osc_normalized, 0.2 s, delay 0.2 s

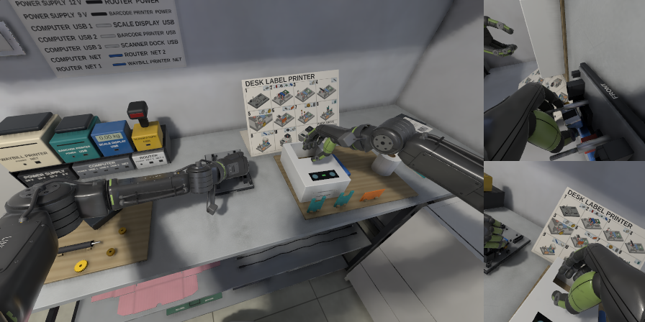R 575 -217 971, 16 31 -94, 91 32 26, 30, tips 15 24 124, 21 69 126, 4 69 125, -12 70 122, -28 72 109. L 617 22 877, 84 9 -54, -13 99 -3, 14, tips 18 -27 124, 17 -67 126, 7 -45 63, -10 -43 56, -22 -42 51. Base. Head 0 44. Camera 106 -1 1381, 72 0 -69, 0 -100 0

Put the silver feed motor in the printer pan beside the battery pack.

[0.000, 0.000, 0.000, 0.000, 0.000, 0.000, 0.38, 0.000, 0.000, 0.000, 0.000, 0.000, 0.000, 0.000, 0.000, 0.000, 0.000, 0.000, 0.000, 0.000, 0.000, 0.000, -0.003, -0.004, -0.005, 0.069, -0.087, -0.074, 1.00, 0.000, 0.000, 0.000, 0.000, 0.000, 0.000, 0.000, 0.000, 0.000, 0.000, 0.000, 0.000, 0.000, 0.000, 0.000, 0.000, 0.000, 0.000, 0.000, 0.000]
